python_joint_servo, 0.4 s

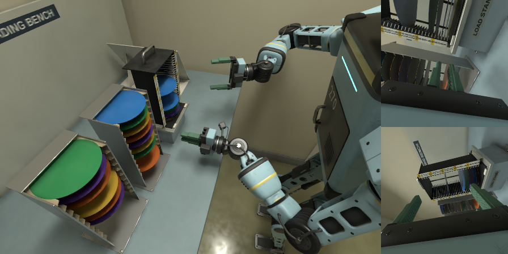R joints 75 55 -87 131 -27 -55 5, 505 -142 261, 93 37 0, 0 0 -100, 110. L joints 25 11 -39 102 -57 -43 -22, 558 100 124, 100 -1 0, 0 0 -100, 16. Torso joints 499. Base. Camera 361 543 694, 24 -64 -73, -95 -31 -4
right.servo_j([1.312, 0.964, -1.519, 2.285, -0.473, -0.953, 0.088])
right.gripper.move(0.110)
left.servo_j([0.432, 0.194, -0.677, 1.778, -0.989, -0.749, -0.377])
left.gripper.move(0.016)
torso.move(0.499)
base.move(0.000, 0.000, 0.000)

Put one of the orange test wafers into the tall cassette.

right.servo_j([1.312, 0.964, -1.520, 2.283, -0.474, -0.952, 0.089])
left.servo_j([0.376, 0.341, -0.569, 1.735, -1.018, -0.594, -0.208])
